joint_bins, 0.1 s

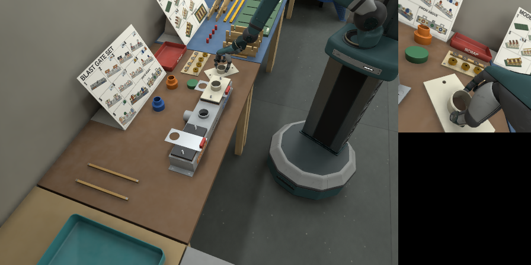R joints 60 54 105 -18 25, 383 -496 847, 27 5 -96, 18 -98 0, 28, tips 14 17 124, 15 74 126, 7 45 63. Torso joints 705. Base. Camera 1263 335 1801, -41 -48 -78, -73 68 -4

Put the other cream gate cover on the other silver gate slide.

128 122 131 131 128 35 128 128 128 128 128 128 128 128 128 128 128 128 128
